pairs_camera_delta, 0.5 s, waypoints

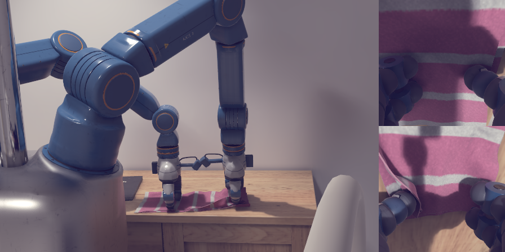R 124 171 1465, 6 90 42, 4 -43 90, 48, tips 0 -36 116, 15 35 117, -15 35 117. L -50 194 1472, 6 98 20, -5 20 -98, 40, tips 0 32 116, 15 -31 118, -15 -31 118. Camera 496, -5 -98 -19

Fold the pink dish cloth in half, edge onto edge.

R: position x=+0 y=+4 z=+2 rotation rx=-2.4 ry=+0.2 rz=+0.1 grip=-16 thumb thumb_x=+0 thumb_y=+11 thumb_z=-2 index index_x=+0 index_y=-10 index_z=-2 middle middle_x=+0 middle_y=-10 middle_z=-2 | L: position x=+0 y=+2 z=+0 rotation rx=+0.1 ry=+0.0 rz=+0.1 grip=+1 thumb thumb_x=+0 thumb_y=+1 thumb_z=+0 index index_x=+0 index_y=+0 index_z=+0 middle middle_x=+0 middle_y=-1 middle_z=+0
